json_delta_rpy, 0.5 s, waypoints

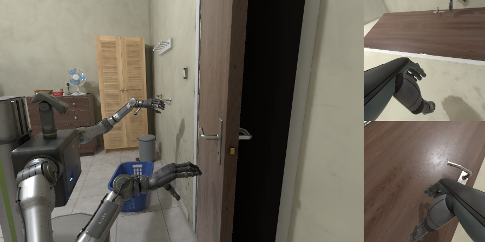R 656 -421 790, 81 2 -58, 58 1 81, 114, tips 18 -13 147, 25 124 148, 5 125 149, -15 125 145, -33 123 122. L 708 489 946, 89 -10 -44, -16 84 -52, 76, tips 17 -9 148, 25 -103 149, 5 -102 149, -15 -103 145, -32 -105 130. Camera 442 -1113 1209, 26 94 -21, 96 -27 0

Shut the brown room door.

{"right": {"position": {"x": 2.9, "y": -10.6, "z": -5.1}, "rotation": {"roll": 0.1, "pitch": -0.4, "yaw": -1.2}, "thumb": {"thumb_x": -0.1, "thumb_y": 0.1, "thumb_z": 0.0}, "index": {"index_x": 0.0, "index_y": -0.1, "index_z": 0.0}, "ring": {"ring_x": 0.0, "ring_y": -0.1, "ring_z": 0.0}}, "left": {"position": {"x": 2.4, "y": -4.1, "z": 11.9}, "rotation": {"roll": -0.7, "pitch": -0.9, "yaw": 0.1}, "thumb": {"thumb_x": 0.1, "thumb_y": 0.0, "thumb_z": 0.0}, "index": {"index_x": 0.0, "index_y": -0.2, "index_z": 0.0}, "middle": {"middle_x": 0.0, "middle_y": -0.2, "middle_z": 0.0}, "ring": {"ring_x": 0.0, "ring_y": -0.2, "ring_z": 0.0}, "little": {"little_x": -0.5, "little_y": 0.0, "little_z": 0.6}}}
